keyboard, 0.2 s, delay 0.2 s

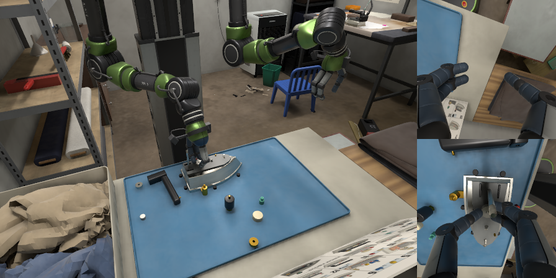R -52 539 615, 0 100 0, -48 0 88, 12, tips 0 -15 144, 12 15 145, -12 14 145. L 386 400 784, 0 100 0, 84 0 54, 60, tips 0 39 137, 12 -38 138, -12 -38 138. Base. Camera 1419, -2 59 81, 100 4 0

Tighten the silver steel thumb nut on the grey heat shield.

R> w1 e12 x12 L> x1
